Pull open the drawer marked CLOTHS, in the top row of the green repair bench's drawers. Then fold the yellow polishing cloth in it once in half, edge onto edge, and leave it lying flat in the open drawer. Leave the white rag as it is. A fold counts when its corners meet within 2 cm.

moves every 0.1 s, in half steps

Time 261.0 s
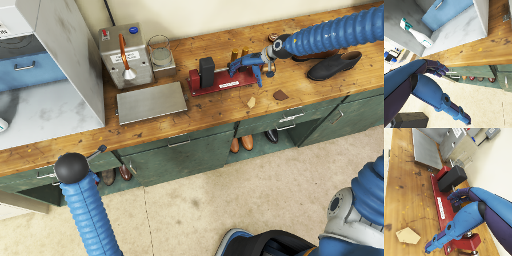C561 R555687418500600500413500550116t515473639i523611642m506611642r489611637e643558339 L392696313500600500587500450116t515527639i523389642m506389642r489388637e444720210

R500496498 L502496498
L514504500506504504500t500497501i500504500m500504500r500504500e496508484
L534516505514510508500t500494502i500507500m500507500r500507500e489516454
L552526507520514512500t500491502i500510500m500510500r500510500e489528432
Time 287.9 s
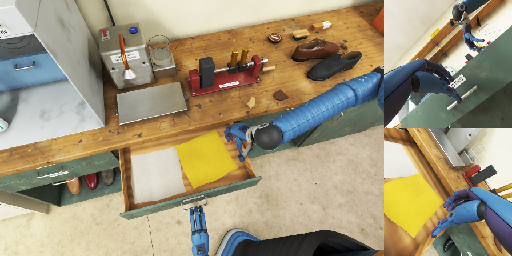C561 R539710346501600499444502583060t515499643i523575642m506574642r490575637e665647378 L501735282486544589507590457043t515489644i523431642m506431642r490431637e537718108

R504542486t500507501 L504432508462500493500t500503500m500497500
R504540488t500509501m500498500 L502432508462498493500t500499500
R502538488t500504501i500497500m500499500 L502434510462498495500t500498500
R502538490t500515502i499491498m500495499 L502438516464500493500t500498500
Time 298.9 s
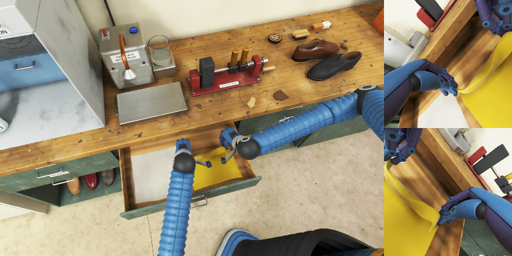C561 R533737360497599512461488591000t514526644i524542643m506540641r490541638e659665371 L486737347496599512512512402000t513468644i524454644m506459640r490458637e479696196

Rt502513500m500497499
R500496498t502513500
L500496498
hold
hold
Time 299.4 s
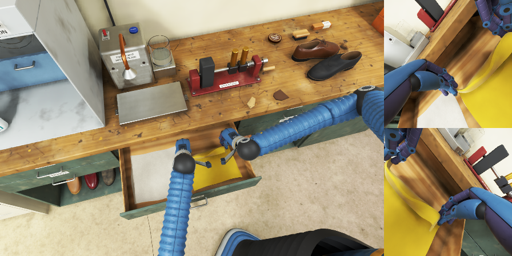C561 R533738361497599513461487591000t514528644i524543643m506538641r490541638e659666371 L486738348496599513512514402000t513468644i524454644m506459640r490458637e479696195

R506496488498502500500 L502496486498498500500
R510494476492504498500 L507496474494496500500
R515494464490506498500 L509494464488494498500
R515494460488506498500 L511492460486496496500
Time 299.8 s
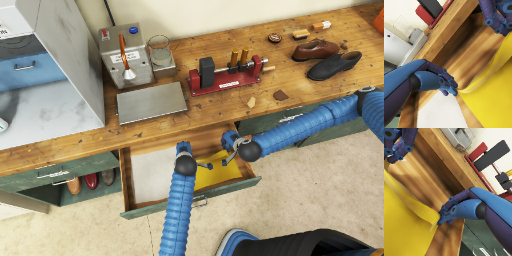C561 R535738355499600508464492593000t514528644i524543643m506538641r490541638e660667370 L487737342497600508515508402000t513468644i524454644m506459640r490458637e479697193

R515494458484504496500 L509494456484496494500
R515492460480504494500 L509494456482496494500
R515490460476502494500 L509492460478496494500
R513492462474500493500e504484508 L511490462474498491500
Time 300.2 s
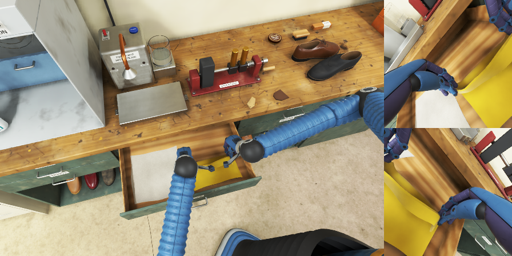C561 R538737346502600493466508594000t514528644i524543643m506538641r490541638e661667370 L489737333501600494518494402000t513468644i524454644m506459640r490458637e477696191

R511494466474500493500 L511492468474500491500t503486499
R507496474478500496500 L507496472476502494500
R504498484486500498500 L504498482486502496500
hold
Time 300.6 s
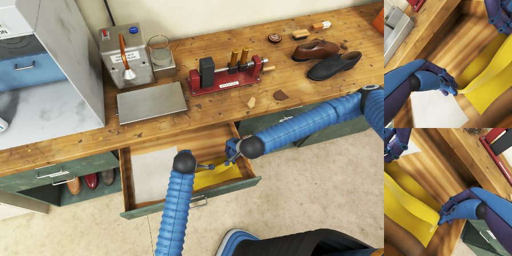C561 R539737341505598480466521592000t514528644i524543643m506538641r490541638e661665371 L491737328506598481517480403000t513468644i524454644m506459640r490458637e475693194

Lm500501500
hold
hold
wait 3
L500496498500496500500
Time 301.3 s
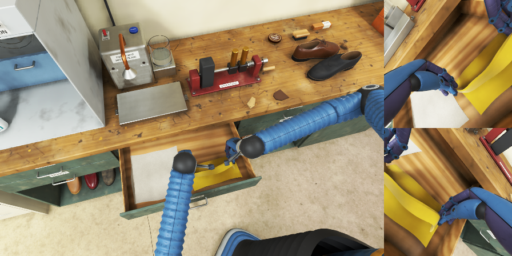C561 R539737341505598480466521592000t514528644i524543643m506538641r490541638e661664371 L491736328506598481517480404000t513468644i524454644m506459641r490458637e475693194

R502496498 L500498498500486500500
R504496498 L498498496500476500500
R504496498 L498496494500470500500
R504496498 L500496494500468500500
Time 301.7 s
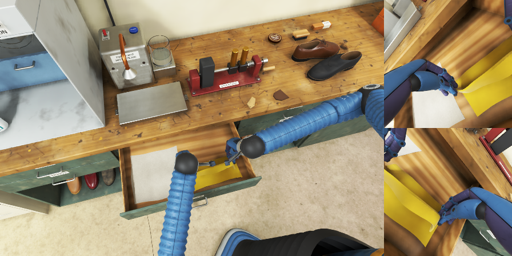C561 R540737341505598480466521592000t514528644i524543643m506538641r490541638e662664371 L490736328510598482534480408000t513468644i524454644m506459641r490458637e478695194

R504496498 L500496496500468500500m500502499e514512506
R504496498 L498496496500470500500
L500498496500482502500
hold
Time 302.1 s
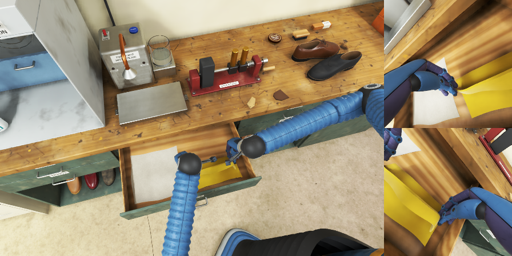C561 R541737342505598480466521592000t514528644i524543643m506538641r490541638e662664371 L490737327512598484549480415000t512468644i524455644m506459641r490458637e480698194

L500496498
L498496498500500500500
L500496498
hold
hold
